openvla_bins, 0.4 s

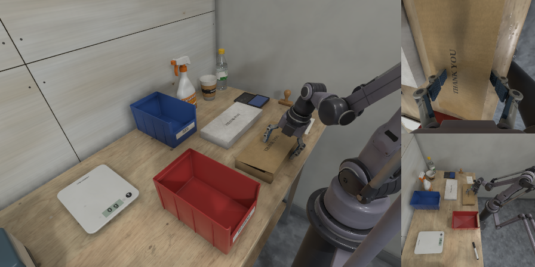R 271 50 754, -13 68 72, 77 53 -36, 91. Camera 552, -6 -79 -61

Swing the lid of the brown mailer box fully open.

125 110 116 93 158 95 168
